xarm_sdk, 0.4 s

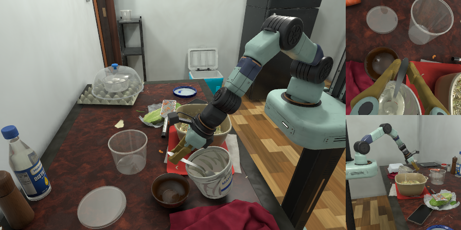R 485 113 859, 54 -12 -83, -28 -96 -4, 14. Camera 534 583 1281, -8 -85 -51, -100 10 -1
arm.set_servo_cartesian([485.1, 113.3, 859.1, -177.3, -33.7, -17.6])
arm.set_gripper_position(115)

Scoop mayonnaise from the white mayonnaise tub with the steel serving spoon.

arm.set_servo_cartesian([473.2, 117.8, 852.1, -176.8, -27.8, -17.7])
arm.set_gripper_position(0)
